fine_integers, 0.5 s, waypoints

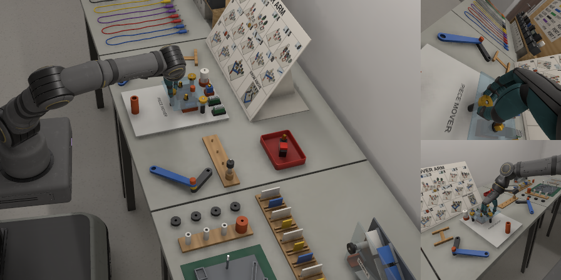R 487 108 66, 0 0 -100, 23 97 0, 18, tips 12 22 104, 18 53 105, 3 53 105. Camera 353 -1159 1134, 14 69 -71, 99 -16 4
48673,10768,6566,-3584,-31172,71,1837,1247,2199,10419,1833,5283,10526,335,5309,10514

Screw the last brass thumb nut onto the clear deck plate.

48789,10821,6547,-12673,-28758,-42,344,1462,3801,10020,1733,4283,10226,360,4860,10343
